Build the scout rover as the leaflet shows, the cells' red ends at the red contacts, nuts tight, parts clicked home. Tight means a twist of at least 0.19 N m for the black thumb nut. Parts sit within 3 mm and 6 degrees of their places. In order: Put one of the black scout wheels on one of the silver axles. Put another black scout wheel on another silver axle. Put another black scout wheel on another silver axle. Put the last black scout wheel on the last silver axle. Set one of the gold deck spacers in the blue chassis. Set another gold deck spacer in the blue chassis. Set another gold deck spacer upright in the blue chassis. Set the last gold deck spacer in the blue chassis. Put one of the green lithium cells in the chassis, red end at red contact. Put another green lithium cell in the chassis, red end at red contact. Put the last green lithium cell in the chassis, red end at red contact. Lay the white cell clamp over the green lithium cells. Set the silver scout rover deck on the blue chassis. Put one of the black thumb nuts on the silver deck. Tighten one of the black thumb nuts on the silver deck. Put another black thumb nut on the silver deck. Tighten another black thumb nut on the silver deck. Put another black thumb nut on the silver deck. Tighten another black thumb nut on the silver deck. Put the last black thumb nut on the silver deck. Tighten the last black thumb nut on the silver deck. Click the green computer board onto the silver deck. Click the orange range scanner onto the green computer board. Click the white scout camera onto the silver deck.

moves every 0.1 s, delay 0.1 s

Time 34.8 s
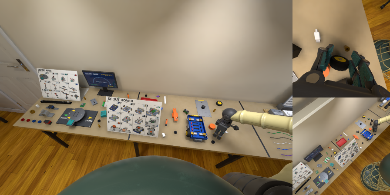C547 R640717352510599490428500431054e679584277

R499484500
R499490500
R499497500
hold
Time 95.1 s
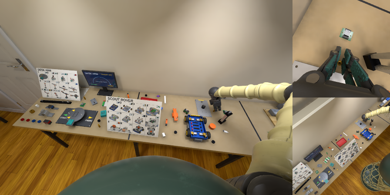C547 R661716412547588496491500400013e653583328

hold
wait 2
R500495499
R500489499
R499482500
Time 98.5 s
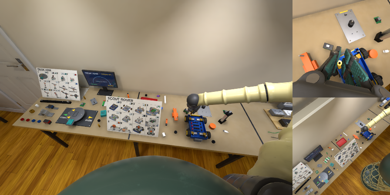C547 R594694392534588532568500427013e657572323

R500506499
R499500500
hold
hold
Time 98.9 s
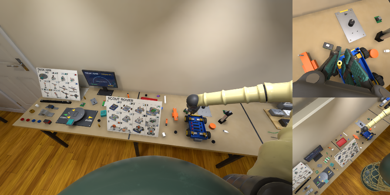C547 R594695392534588532568500427013e657573323

hold
hold
hold
R500499500
R500498500
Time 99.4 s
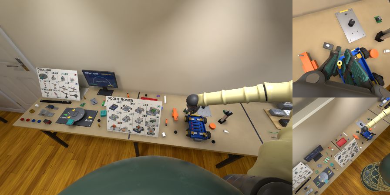C547 R594695392534588532568500427013e657572323

R500497500
hold
hold
R499501499499500500500
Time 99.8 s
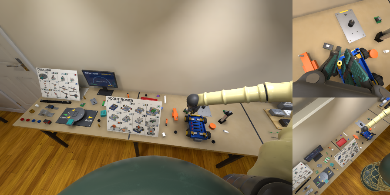C547 R594694392534588532568500427013e657572323

R499504499
R499505500
R499499500
R500499500
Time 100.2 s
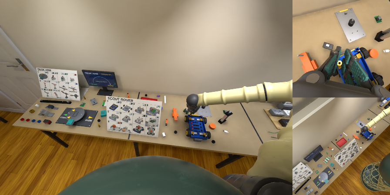C547 R594695392535588531568499427013e657572324

hold
hold
hold
hold
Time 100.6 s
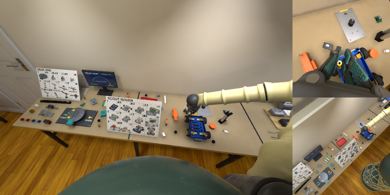C547 R594695392534589531568500427013e657572323

hold
R500498500500500501500
R500496500
R499496499500500501500
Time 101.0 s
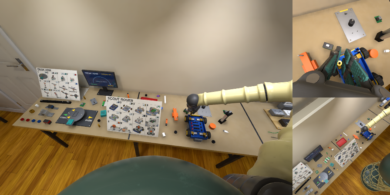C547 R594695392534589531568500427013e657572323

R499498499
R499501500
R500504500
R500505500
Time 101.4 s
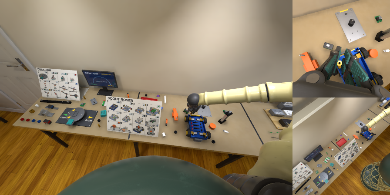C547 R594694392533589531568500427013e658572322

R499505500
hold
hold
hold
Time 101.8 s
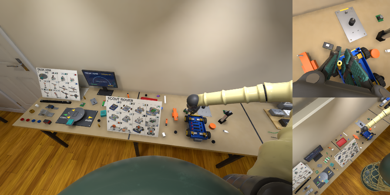C547 R594696392533589531568500427013e657572323

R500507499
R500515499
R499519500
R499519500
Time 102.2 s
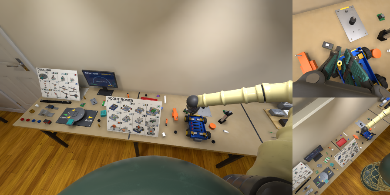C547 R595700392533589532568501427013e656573325

R499511499
hold
R499499499
hold
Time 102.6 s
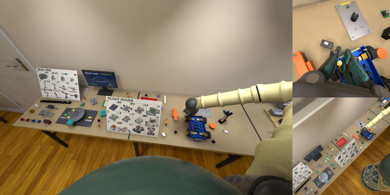C547 R594705392533589532568501427013e654575327

R499499499500500500514
R499499499500500500505
R499498499
hold
